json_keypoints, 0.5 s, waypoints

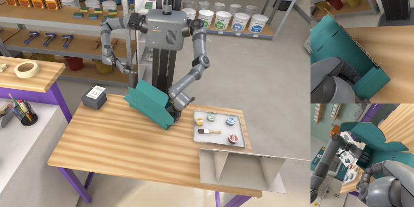R 333 -180 965, -27 96 1, 93 27 -27, 0, tips 35 77 95, 30 110 121, 6 40 65, -13 38 59. L 656 136 827, 21 24 -95, 60 73 32, 9, tips 17 -37 123, 25 -63 124, 6 -62 125, -14 -59 120. Base. Camera 1391 76 1752, -68 -6 -73, -13 99 3
{"right": {"points": [366.1, -295.5, 963.9, 324.0, -182.7, 967.8, 342.5, -177.4, 962.4], "thumb": [35.4, 77.2, 94.6], "index": [29.5, 110.3, 120.6], "middle": [5.6, 40.3, 64.8], "ring": [-13.0, 37.7, 59.3]}, "left": {"points": [631.3, 107.2, 940.8, 664.7, 147.1, 831.7, 647.1, 125.7, 822.4], "thumb": [17.3, -37.0, 122.8], "index": [25.0, -63.3, 123.7], "middle": [5.6, -62.3, 124.5], "ring": [-13.6, -58.8, 120.1]}, "base": [0.0, 0.0, 0.000]}

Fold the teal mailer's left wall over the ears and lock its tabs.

{"right": {"points": [366.0, -295.5, 963.9, 324.0, -182.8, 967.8, 342.5, -177.4, 962.4], "thumb": [35.3, 77.2, 94.8], "index": [29.7, 110.1, 120.2], "middle": [5.6, 40.0, 64.8], "ring": [-12.8, 37.7, 59.2]}, "left": {"points": [631.0, 106.8, 944.1, 673.1, 157.3, 839.7, 638.7, 115.4, 821.3], "thumb": [17.2, -21.6, 122.9], "index": [26.4, -76.8, 124.8], "middle": [5.6, -73.3, 124.5], "ring": [-14.9, -72.8, 121.1]}}
